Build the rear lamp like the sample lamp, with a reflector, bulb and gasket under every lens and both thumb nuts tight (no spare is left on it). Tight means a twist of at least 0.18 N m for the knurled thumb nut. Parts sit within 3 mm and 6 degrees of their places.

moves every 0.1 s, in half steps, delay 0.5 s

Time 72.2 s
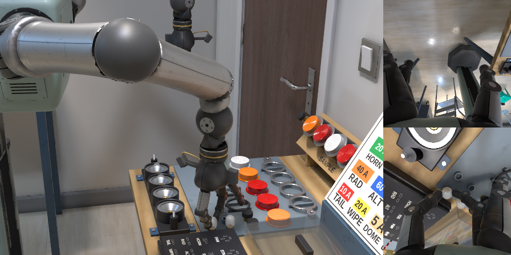C522 R510652497500600500555500584016t500482645i523593637m500516647r477592637e472546443 L491614652500600500510500401126t500576645i523400631m500426647r477400631e433523694

R453466547e511476517
R438484564e524480529
R432492572e532486536
R429498577e537490546
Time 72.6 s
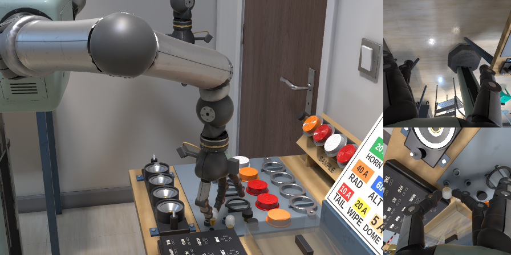C522 R509643497500600500555500584016t500482645i523596635m500516647r477591638e469542442 L491614652500600500510500401126t500576645i523400631m500426647r477400631e433523694

R431498574e539490554
R436506564e539496554
R447520551
R466530534
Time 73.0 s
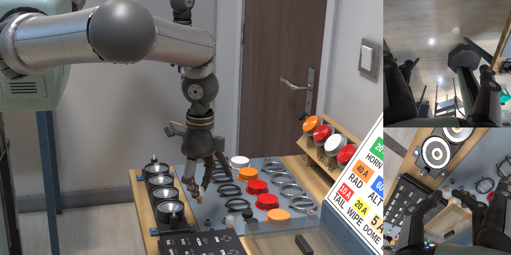C522 R499637508500600500555500584016t500482645i523596635m500516647r477591638e473538447 L491614652500600500510500401126t500576645i523400631m500426647r477400631e434523694

R483530517
R492524504
R498516498
R498510498
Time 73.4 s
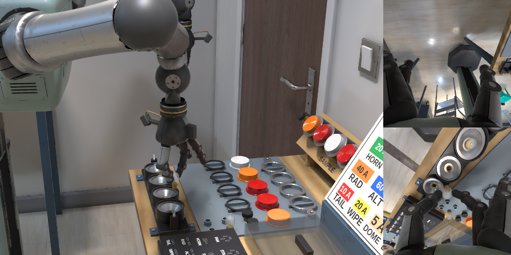C522 R485638523500600499555500584016t500482645i523596635m500516647r477591638e482537458 L491614652500600500510500401126t500576645i523400631m500426647r477400631e433523694

R498506498
R498504498
hold
hold
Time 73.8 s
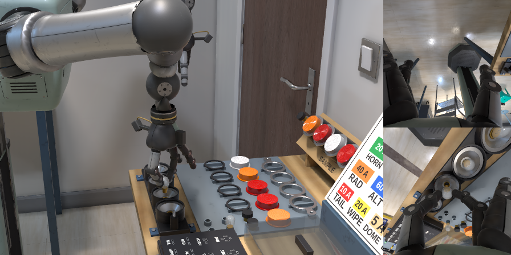C522 R482644527500600500555500584016t500482645i523596635m500516647r477591638e485540461 L491614652500600500510500401126t500576645i523400631m500426647r477400631e433523694

hold
R500500500
R500506500
R498510498
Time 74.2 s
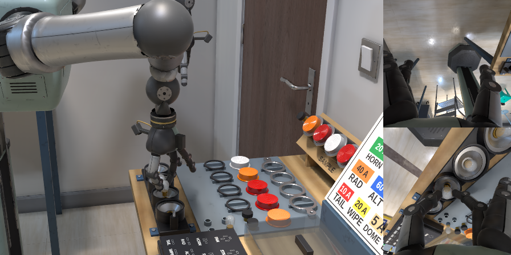C522 R482645527500600500555500584016t500482645i523596635m500516647r477591638e485541461 L491614652500600500510500401126t500576645i523400631m500426647r477400631e433523694

R498510498
R498510498
R498512498
R498510500
R498510500
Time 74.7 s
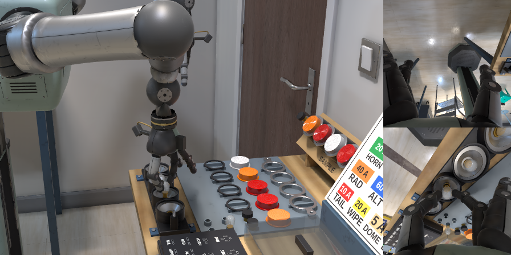C522 R482647527500600500555500584016t500482645i523596635m500516647r477591638e485542461 L491614652500600500510500401126t500576645i523400631m500426647r477400631e433523694

R496508498
hold
R498498500
hold
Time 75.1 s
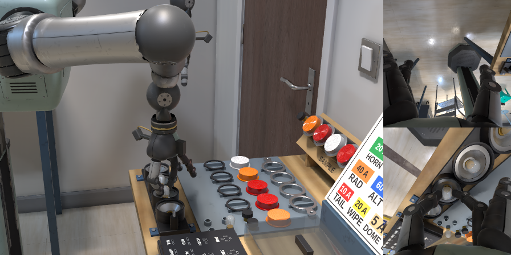C522 R482649527500600500555500584016t500482645i523596635m500516647r477591638e486544462 L491614652500600500510500401126t500576645i523400631m500426647r477400631e433523694

hold
hold
hold
hold
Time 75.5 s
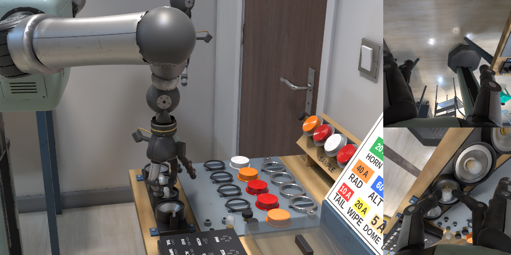C522 R482650527500600500555500584016t500482645i523596635m500516646r477591638e486544462 L491614652500600500510500401126t500576645i523400631m500426647r477400631e433523694

Rt500503499m500497499
Rt500501500m500499500
Rt500499500m500501500
hold
Rt500499500m500501500
Rt500498500m500502500
Rt500495500m500506500
Rt500491499i500503497m500510500r500505496
Rt500490499i500505496m500511500r500508494
Rm500511501r500509493
Rt500491500i500507494m500511501r500507494
Ri500504496
R498488494t500494501i500503497m500508502r500503498
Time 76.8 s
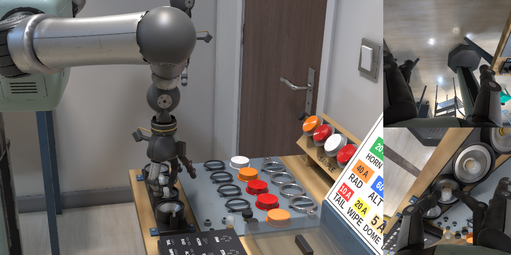C522 R482650527500600500555500584022t500479645i523596635m500518646r477592638e486544462 L491614652500600500510500401126t500576645i523400631m500426647r477400631e433523694

R503458492t500499501i500500499m500500501r500501500
R521444481t500503501i500496504m500495500r500497503
R546458463t500504500i500494505m500493499r500494505
R569478448t500499501i500501499m500501501r500501499
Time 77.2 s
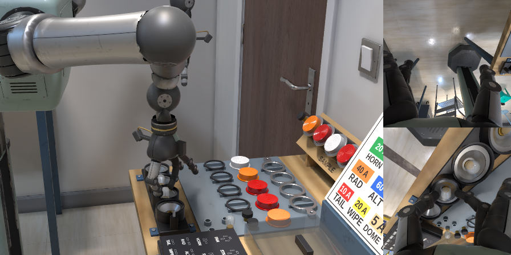C522 R482649527500600500555500584030t500475643i523601630m500523645r477601630e486544462 L491614652500600500510500401126t500576645i523400631m500426647r477400631e433523694

R578492441t500500501m500502501r500504496e472498464
R578498439i500508493m500502501r500504497e478500473
R578498439r500504496e483502479
R576500439i500504496
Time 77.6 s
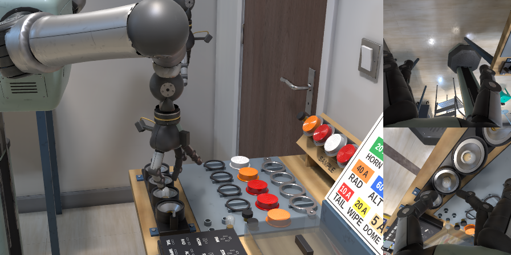C522 R487641523500600500555500584031t500474644i523600631m500523646r477599633e481540456 L491614652500600500510500401126t500576645i523400631m500426647r477400631e433523694

R574504437i500502498
R563512448
R540532467i500502498
R519536485i500503497
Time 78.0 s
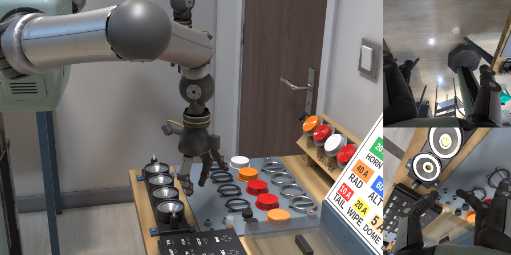C522 R505640510500600500555500584033t500474645i523601631m500525647r477600632e475540449 L491614652500600500510500401126t500576645i523400631m500426647r477400631e433523694

R506518496
hold
R496498500
hold
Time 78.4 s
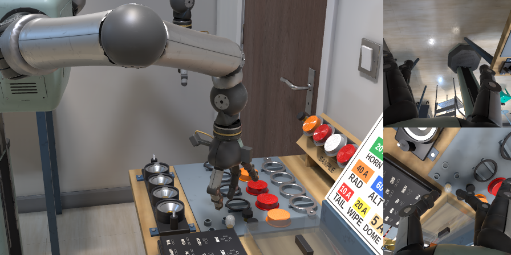C522 R518644499500600500555500584033t500474645i523600631m500525647r477602629e475542447 L491614651500600500510500401126t500576645i523400631m500426647r477400631e433523694

R500506500
R502520502
R502528502
R500524502
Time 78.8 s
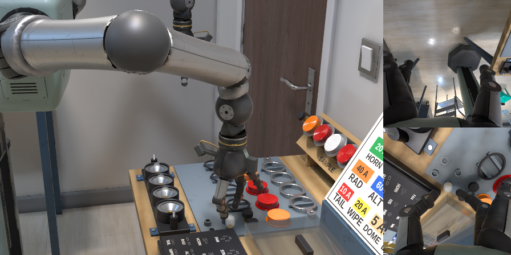C522 R519646498500600500555500584033t500474645i523600631m500525647r477602629e475544447 L491614652500600500510500401126t500576645i523400631m500426647r477400631e433523694

R498514502e509502509
R496506502
R498502500
hold
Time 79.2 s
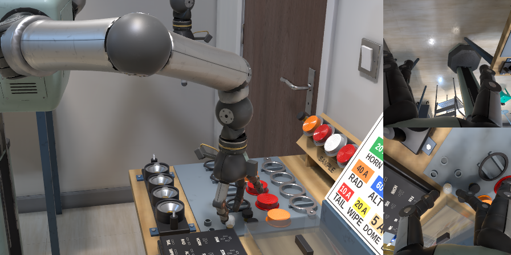C522 R520650499500600500555500584033t500474645i523600631m500525647r477602629e477546448 L491614652500600500510500401126t500576645i523400631m500426647r477400631e433523694

hold
hold
Rt500504500i500502498m500497500
Rt500506500m500495500
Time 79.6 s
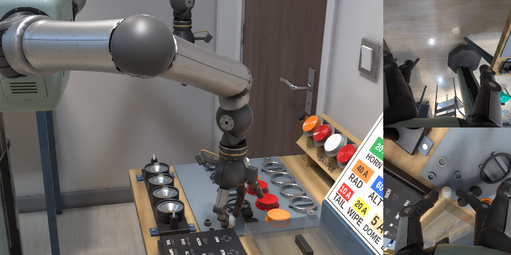C522 R520652499500600500555500584033t500474645i523600631m500525647r477602629e477546449 L491614652500600500510500401126t500576645i523400631m500426647r477400631e433523694

Rm500495500
Rt500506500m500495500
Rt500506500i500503497m500495500
Rt500506500m500495500
Rt500506500m500495500
Rt500502499i500503497m500496499r500499501
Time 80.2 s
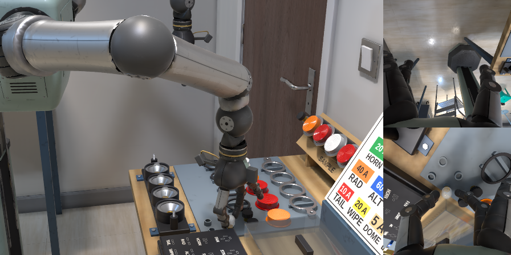C522 R520652499500600500555500584025t500478645i523599632m500521647r477602629e477546449 L491614652500600500510500401126t500576645i523400631m500426647r477400631e433523694

Rt500503498i500501499m500494497r500497503
Ri500499500r500496504
Ri500499501r500494505
Rr500494505
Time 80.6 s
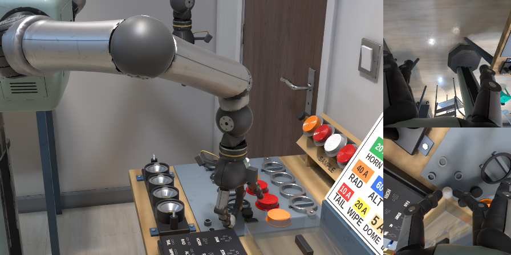C522 R520652499500600500555500584017t500483646i523599632m500518647r477602629e477546449 L491614652500600500510500401126t500576645i523400631m500426647r477400631e433523694

hold
Ri500500499m500495499r500496503
hold
hold
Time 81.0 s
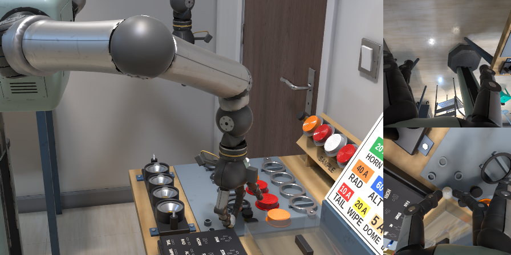C522 R520652499500600500555500584016t500483645i523596635m500517646r477599632e477546449 L491614652500600500510500401126t500576645i523400631m500426647r477400631e433523694

R498468500i500496503r500498501
R496438502
R486430505
R471438510
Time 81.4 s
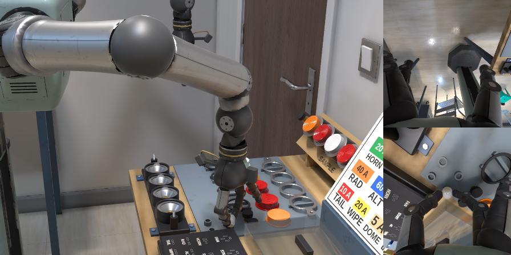C522 R520652499500600500555500584017t500483645i523595635m500517647r477594636e477546449 L491614652500600500510500401126t500576645i523400631m500426647r477400631e433523694

R441458516r500499501e483478489
R415480523
R402494528
R398500528
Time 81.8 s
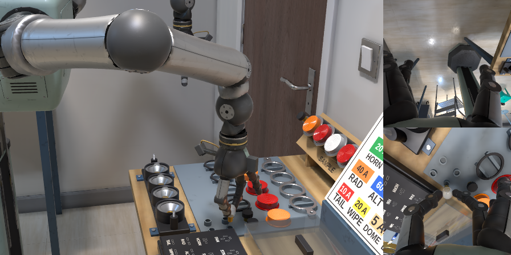C522 R519642500500600500555500584017t500483645i523592637m500517647r477592638e475542447 L491614652500600500510500401126t500576645i523400631m500426647r477400631e433523694

R404510528e500502500
R421522525
R451530515
R476532505
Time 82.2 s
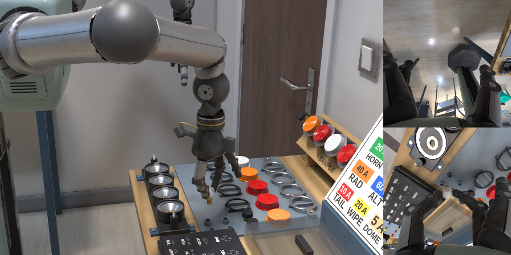C522 R503637504501600500555499584017t500483645i523591638m500517647r477591638e471539444 L491614652500600500510500401126t500576645i523400631m500426647r477400631e433523694

R492524500
R496516500
R498510500
R498506500
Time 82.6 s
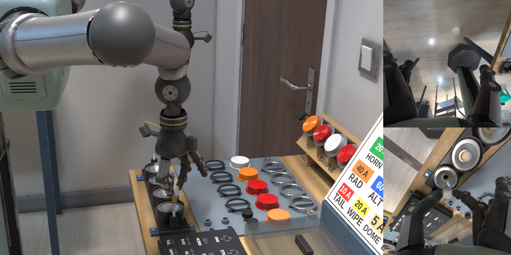C522 R487641509501600500555500584017t500483645i523591638m500517647r477591638e471541444 L491614652500600500510500401126t500576645i523400631m500426647r477400631e434523694

hold
hold
hold
R498500500
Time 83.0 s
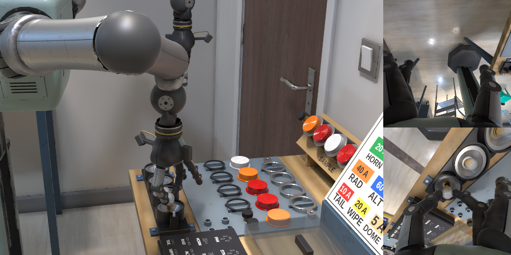C522 R486645510500600500555500584017t500483645i523591638m500517647r477591638e473544444 L491614652500600500510500401126t500576645i523400631m500426647r477400631e434523694

R498506500
R498510500
R498510500
R498508500
R498508500
R498510500
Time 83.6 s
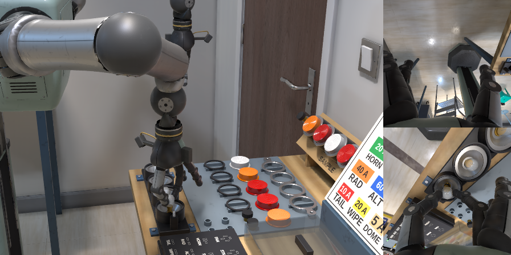C522 R486646510500600500555500584017t500483645i523591638m500517647r477591638e473544445 L491614652500600500510500401126t500576645i523400631m500426647r477400631e433523694

R498510500
R498506498
hold
R498502500
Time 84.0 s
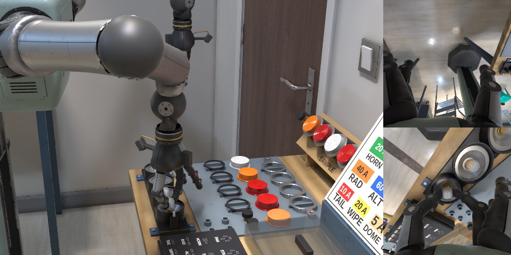C522 R486649510500600500555500584017t500483645i523591638m500517647r477591638e474545445 L491614652500600500510500401126t500576645i523400631m500426647r477400631e433523694

hold
hold
R498498500
hold
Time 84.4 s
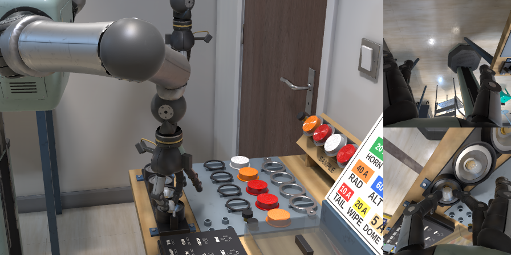C522 R486650510500600500555500584016t500483645i523591638m500517647r477591638e474546445 L491614652500600500510500401126t500576645i523400631m500426647r477400631e433523694

R498500500
hold
R498498500
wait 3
Rt500503499
Rt500501500m500498500
Rt500499500m500501500
hold
Rt500499500m500501500
Rt500499500m500502500
Rt500498500m500503500
Rt500493500i500502499m500507500r500502499
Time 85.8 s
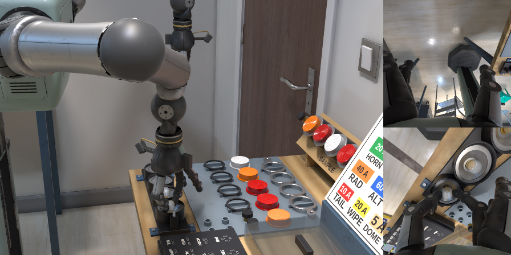C522 R486650510500600500555500584017t500482645i523591638m500517647r477591638e474546445 L491614652500600500510500401126t500576645i523400631m500426647r477400631e433523694

Rt500492500i500506495m500509500r500507495
Rt500491500i500508494m500510501r500509493
Rt500491500i500508494m500509501
Ri500506495m500509501r500506495
Rt500492501i500503497m500510502
R498480498t500492501i500502498
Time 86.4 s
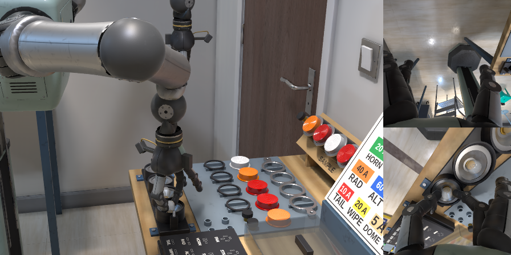C522 R486650510500600500555500584022t500479645i523593637m500519646r477592638e474546445 L491614652500600500510500401126t500576645i523400631m500426647r477400631e433523694

R498448498t500494502m500506502r500501499
R516444507t500502500i500502498m500494499r500499501
R541462517t500505500i500499500r500497503
R539482518t500501500i500503497m500498500r500501499
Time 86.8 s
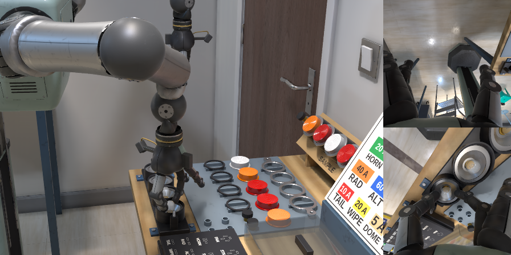C522 R486650510500600500555500584028t500476643i523600631m500522645r477601631e474546445 L491614652500600500510500401126t500576645i523400631m500426647r477400631e433523694

R519492509t500501500m500499500
Rm500501501
Rt500501500
Ri500502498
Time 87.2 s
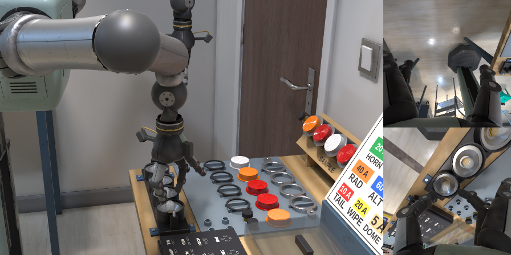C522 R489641511500600500555500584036t500472645i523599632m500526646r477601631e474541446 L491614651500600500510500401126t500576645i523400631m500426647r477400631e433523694

Ri500502498
R506500502500490500500t500498500m500503500
R529500510500466500500t500494501i500505496m500507500e515490521
R549500519500442500500t500490501m500510500
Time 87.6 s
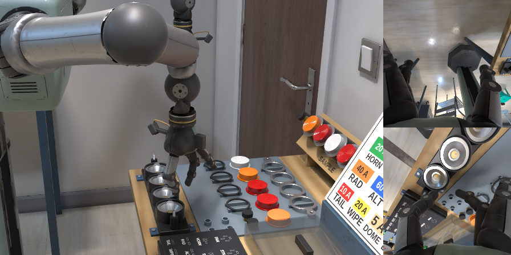C522 R493639513500600500555500584033t500473645i523599633m500524646r477602630e475541447 L491614652500600500510500401126t500576645i523400631m500426647r477400631e433523694

R562500524500432500500t500488500m500511500
R564500524500430500500t500487500m500512500
R562498522500430500500t500488500i500502498m500511500e527488542
R557498520500430500500e525486545
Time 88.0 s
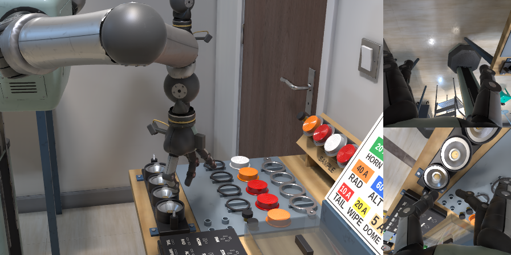C522 R494640513500600500549500587034t500473645i523597634m500525647r477602629e476540449 L491614652500600500510500401126t500576645i523400631m500426647r477400631e434523694

R562498522500430498500e525490547
R562502522502430498500i500502498e525494547
R555514521502430498500i500503497e525500547
R545528517500432498500e523508545
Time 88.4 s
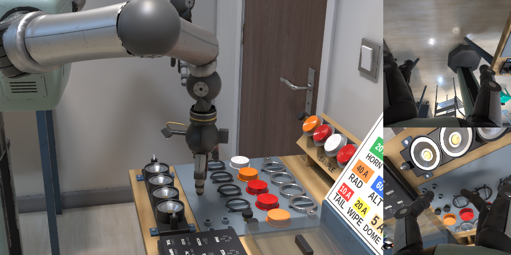C522 R508640518499600500501500600058t500461645i523601630m500537647r477602629e482538458 L491614652500600500510500401126t500576645i523400631m500426647r477400631e434523694

R525544508500444500500e520518535
R510544503500458500500
R502524500500478498500
hold
